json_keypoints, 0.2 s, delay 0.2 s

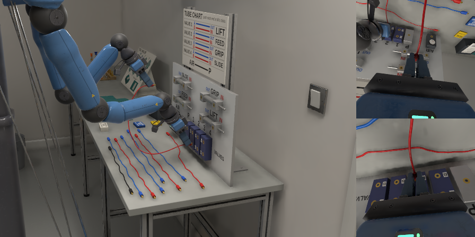R 625 -40 75, 51 0 -86, 0 100 0, 10. L 505 125 308, 58 0 -82, 0 100 0, 10. Base. Camera -18 -1608 734, 34 89 -31, 94 -35 2
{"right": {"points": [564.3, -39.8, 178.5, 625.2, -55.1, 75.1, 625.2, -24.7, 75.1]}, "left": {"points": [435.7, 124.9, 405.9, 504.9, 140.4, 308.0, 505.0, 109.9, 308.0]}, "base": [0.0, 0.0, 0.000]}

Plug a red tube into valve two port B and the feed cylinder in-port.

{"right": {"points": [576.4, -41.0, 177.6, 639.9, -51.3, 75.8, 640.1, -31.3, 75.8]}, "left": {"points": [438.3, 124.6, 404.9, 507.3, 135.1, 306.8, 507.3, 114.7, 306.8]}}
